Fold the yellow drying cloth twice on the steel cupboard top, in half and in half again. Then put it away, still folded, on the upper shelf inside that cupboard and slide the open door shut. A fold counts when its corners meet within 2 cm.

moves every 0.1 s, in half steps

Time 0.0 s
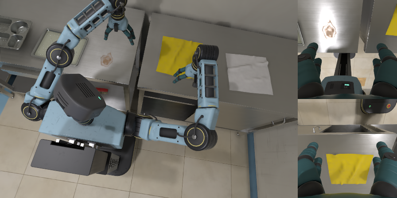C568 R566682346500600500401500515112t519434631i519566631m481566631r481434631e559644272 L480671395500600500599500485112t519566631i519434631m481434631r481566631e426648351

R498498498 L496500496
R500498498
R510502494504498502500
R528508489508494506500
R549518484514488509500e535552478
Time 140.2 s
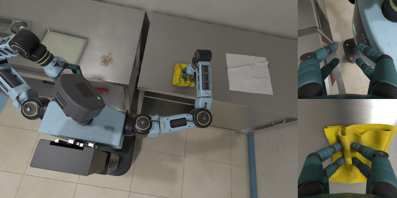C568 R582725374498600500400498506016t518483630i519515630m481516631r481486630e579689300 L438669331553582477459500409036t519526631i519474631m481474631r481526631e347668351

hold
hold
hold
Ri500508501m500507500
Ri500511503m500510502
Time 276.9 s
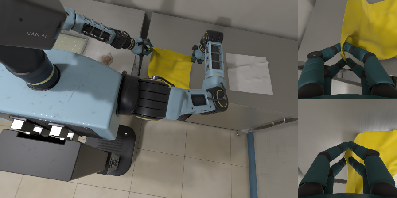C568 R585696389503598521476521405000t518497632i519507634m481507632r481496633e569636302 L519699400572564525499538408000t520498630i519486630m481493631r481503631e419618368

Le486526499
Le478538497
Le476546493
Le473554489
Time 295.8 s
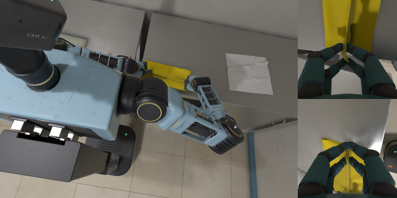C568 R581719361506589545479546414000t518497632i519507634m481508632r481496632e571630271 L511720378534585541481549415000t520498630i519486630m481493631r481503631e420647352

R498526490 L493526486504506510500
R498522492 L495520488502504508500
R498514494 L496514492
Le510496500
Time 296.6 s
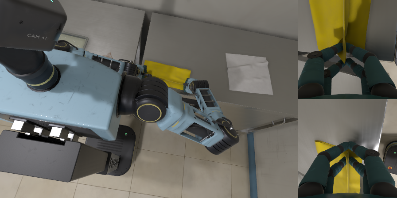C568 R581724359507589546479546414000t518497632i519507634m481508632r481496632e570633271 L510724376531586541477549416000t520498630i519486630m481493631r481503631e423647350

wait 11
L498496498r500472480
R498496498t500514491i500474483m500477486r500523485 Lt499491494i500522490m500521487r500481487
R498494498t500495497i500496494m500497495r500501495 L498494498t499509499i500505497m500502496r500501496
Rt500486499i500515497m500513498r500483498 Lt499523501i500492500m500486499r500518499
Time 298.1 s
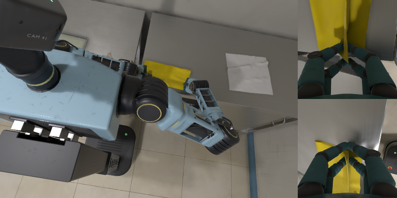C568 R581724360507589546479546414000t518494630i519506631m481509631r481494631e570632271 L510723376531586541477549416000t519503629i519488630m481492630r481505630e422647350

R496494498t500482500i500518499m500516499r500480499 L498494496t499522502i500488501m500483501r500520501
R496494496t500484501m500517500r500480500 L496494496t500519502i500487502
R496492494m500509501r500490501 L496494494t500508500i500493501r500509501
R498492492m500503500r500497500 L496494494i500498500
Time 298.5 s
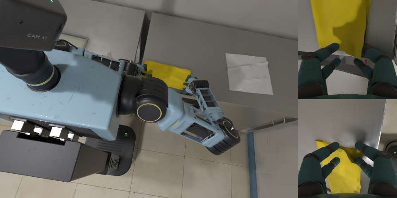C568 R580723359507589546479546414031t518476631i519523631m481525631r481475631e570632270 L510723376531586541477549416033t519525631i519476631m481477631r481523631e422647351

R498494490t500499500 L498494490r500502500
R497494488m500499500 L495494488
R495494484 L495494484t500499500
R493494480 L495494480
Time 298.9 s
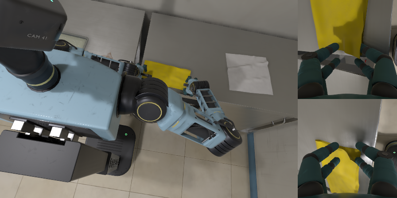C568 R580722358507589546479546414032t518476631i519524631m481524631r481475631e570630269 L510722374531586541477549416032t519524631i519476631m481476631r481524631e421647351

R493494476 L495496476
R493494474e506478490 L493496474
R495492472e506476490 L493492472
R495488472 L495488472
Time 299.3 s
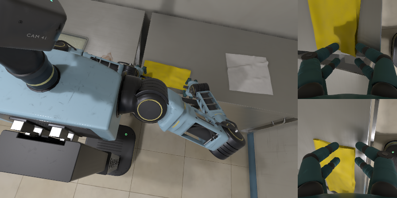C568 R580721354507589546479546414032t518476631i519524631m481524631r481475631e571628267 L509721370531586541477549416032t519524631i519476631m481476631r481524631e420647351

R495480474 L495480474
R493472478 L495472478
R496460490 L498460490
R496450504e501482486 L498452504
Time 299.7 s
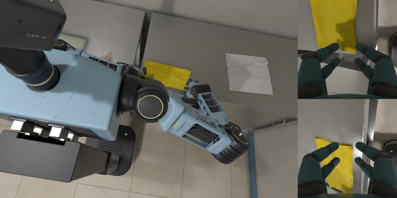C568 R579717351507589546479546414032t518476631i519524631m481524631r481476631e571624264 L509717367531586541477549416032t519524631i519476631m481476631r481524631e419647351

R499442516e497494486 L499442516
R501436524e491508486 L501436524
R501432530e489514488 L501432530
R503432532e490520494 L503434532
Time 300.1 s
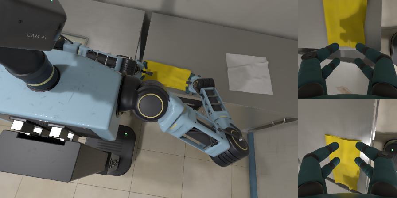C568 R580707355507589545479546414032t518476631i519524631m481524631r481476631e570624262 L510707371531586541477549416032t519524631i519476631m481476631r481524631e418644355

R503440532e492522502 L504442534
R503450530e498514508 L503452530
R501468522e500510510 L501468522
hold
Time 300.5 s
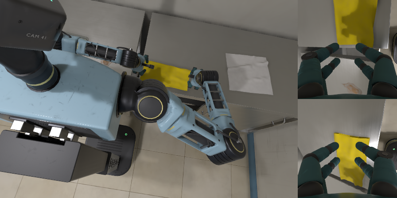C568 R581700360507589546479546414032t518476631i519524631m481524631r481476631e569626262 L510700376531586541477549416032t519524631i519476631m481476631r481524631e418641358

R498492502
hold
L498496498
hold
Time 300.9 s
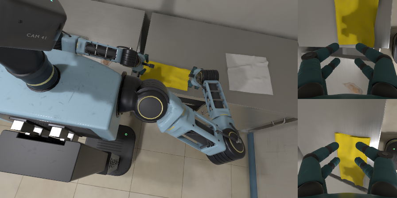C568 R581700360507589546479546414032t518476631i519524631m481524631r481476631e569626262 L510700376531586541477549416032t519524631i519476631m481476631r481524631e418640358

hold
hold
R480490509492514506500t500489500i500511500m500511500r500489500 L469498481496502498500
R463484518487530517500 L438498463490504496500e435506519
R443474531479548523500r500491500 L403496442482506493500e395510523
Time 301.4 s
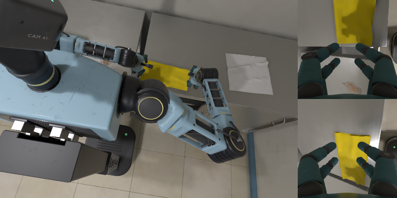C568 R579699361506590543473543414046t518468631i519531631m481530631r481469631e570626264 L508700374532586540476548415032t519524631i519476631m481476631r481524631e414641359

R432470535475558527500 L381494432473506489500e371510520
R430468535473566527500 L370494424469508487500e356510511
R431472533475572525500 L366494420465508488500e350504501
R437478527477574523500 L368498418465508488500
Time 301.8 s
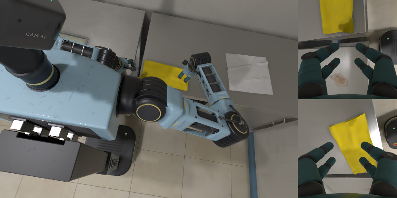C568 R568695366504596528441525424053t518465631i519535631m481534631r481465631e574625276 L489699363539588526475537410032t519524631i519476631m481476631r481524631e393642362

R441484523481576523500 L368504418465508488500
R443486521483578521500 L370518418465508488500
R441488521483578519500 L370534420467508490500
R441490523483578515500 L372546422467508490500
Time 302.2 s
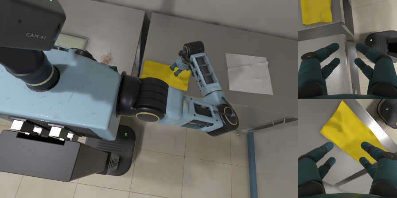C568 R560693370502599517412510453053t518465631i519535631m481535631r481465631e572634285 L470701351546589508474522406032t519524631i519476631m481476631r481524631e369642357

R441492523483578513500 L372552424469508487500e375464440
R441492523482578511500 L374556424469508487500
R443492523484576509500e453556562 L378554426469508487500
R449492518484570505500 L391548431473508489500
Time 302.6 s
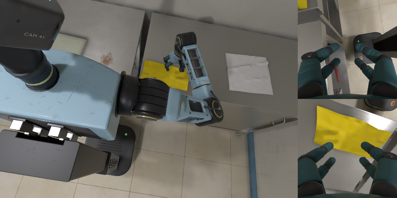C568 R551692373501600507400501493053t518465631i519535631m481535631r481465631e566643295 L451709339551585492470509405032t519524631i519476631m481476631r481524631e351636347

R457492516486558503500e466530550 L407540442478506491500
R472496509490538502500e482514535 L438526463
L465514480
R494500500498508500500 L488506491496500498500
